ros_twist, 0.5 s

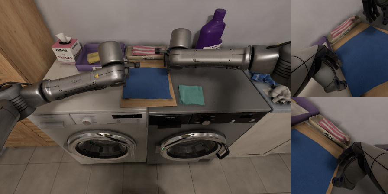R 752 -117 82, 0 0 -100, 100 0 0, 41, tips 14 22 134, 25 80 136, 7 79 135, -11 80 132. L 652 99 85, -1 0 -100, -100 0 1, 42, tips 14 -22 134, 25 -80 135, 7 -79 135, -11 -80 132. Base. Head 0 49. Camera 135 0 552, 66 0 -76, 0 -100 0

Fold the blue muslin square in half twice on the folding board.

right_twist: {linear: {x: -0.041, y: 0.009, z: -0.043}, angular: {x: 0.02, y: -0.02, z: 0.00}}
right_gripper: {position: 0.041}
right_thumb: {thumb_x: 0.000, thumb_y: 0.000, thumb_z: 0.000}
right_index: {index_x: 0.000, index_y: 0.000, index_z: 0.000}
right_middle: {middle_x: 0.000, middle_y: 0.000, middle_z: 0.000}
right_ring: {ring_x: 0.000, ring_y: 0.000, ring_z: 0.000}
left_twist: {linear: {x: 0.075, y: -0.003, z: -0.041}, angular: {x: 0.00, y: -0.02, z: 0.00}}
left_gripper: {position: 0.042}
left_thumb: {thumb_x: 0.000, thumb_y: 0.000, thumb_z: 0.000}
left_index: {index_x: 0.000, index_y: 0.000, index_z: 0.000}
left_middle: {middle_x: 0.000, middle_y: 0.000, middle_z: 0.000}
left_ring: {ring_x: 0.000, ring_y: 0.000, ring_z: 0.000}
cmd_vel: {linear: {x: 0.000, y: 0.000}, angular: {z: 0.000}}
head: {pan: 0.00, tilt: 0.00}
